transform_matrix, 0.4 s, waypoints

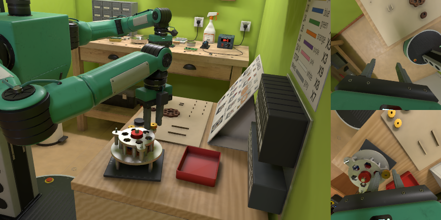R 590 -145 120, 1 0 -100, 55 84 0, 36. L 470 429 184, 0 0 -100, -70 -71 0, 60. Camera 766 -878 503, -17 90 -41, 98 21 6
right matrix: -0.838 0.545 0.005 0.590 0.545 0.838 -0.004 -0.145 -0.006 0.000 -1.000 0.120; gripper: 0.036
left matrix: 0.710 -0.705 -0.003 0.470 -0.705 -0.710 0.001 0.429 -0.002 0.002 -1.000 0.184; gripper: 0.060

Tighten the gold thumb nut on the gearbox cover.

right matrix: -0.998 0.066 0.002 0.590 0.066 0.998 0.001 -0.146 -0.002 0.002 -1.000 0.120
